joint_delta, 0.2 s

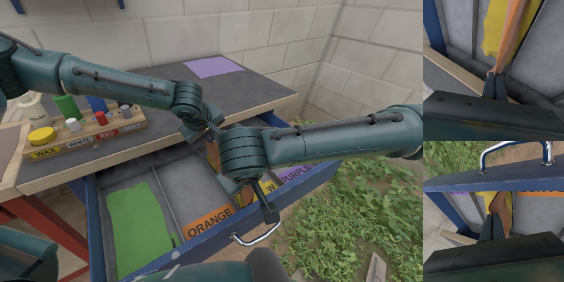R joints 96 10 -97 119 65 -97 60, 392 4 822, 51 -10 -86, -63 64 -44, 2. L joints 108 39 -115 113 68 -59 130, 517 128 819, 50 -10 -86, -62 65 -44, 2. Torso joints 239. Base. Head 14 41. Camera 111 21 1175, 73 19 -66, 25 -97 0

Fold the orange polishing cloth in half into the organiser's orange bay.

R476469497483495510521502 L495529484525489494491501 B500500500
